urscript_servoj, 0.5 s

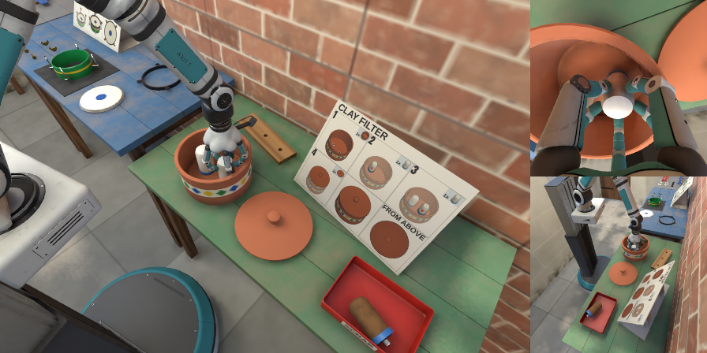R joints 24 37 114 0 29 151, 495 -191 115, 0 0 -100, -100 -10 0, 49, tips 0 -31 147, 28 -9 146, 19 26 147, -20 29 146, -33 -10 147. Torso joints 755. Base. Camera 14 -579 805, 55 29 -78, 47 -89 0
servoj([0.4140, 0.6449, 1.9880, 0.0003, 0.5094, 2.6277])
rq_move(175)
set_thumb([0.000, -0.031, 0.147])
set_index([0.028, -0.009, 0.146])
set_middle([0.019, 0.026, 0.147])
set_ring([-0.020, 0.029, 0.146])
set_little([-0.033, -0.010, 0.147])
set_torso([0.755])
set_base([0.000, 0.000, 0.0000])

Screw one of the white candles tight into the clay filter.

servoj([0.4116, 0.6482, 1.9906, -0.0075, 0.5025, 2.4613])
rq_move(157)
set_thumb([0.000, -0.037, 0.147])
set_index([0.037, -0.012, 0.146])
set_middle([0.023, 0.031, 0.146])
set_ring([-0.024, 0.033, 0.146])
set_little([-0.038, -0.012, 0.146])
